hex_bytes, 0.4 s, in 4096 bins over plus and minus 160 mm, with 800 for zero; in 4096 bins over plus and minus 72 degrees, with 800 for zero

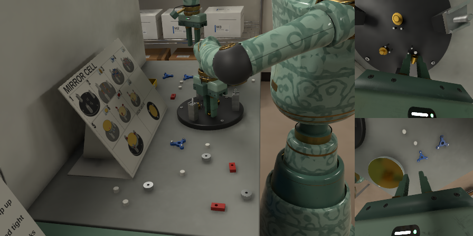R 32 431 1424, 0 100 0, -75 0 66, 27. L 67 553 1048, 0 100 0, 63 0 -78, 17. Base. Camera 587, -4 48 88, 100 8 0

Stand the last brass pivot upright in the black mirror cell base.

800800800800800800C177EC825662800800800FFF800800800
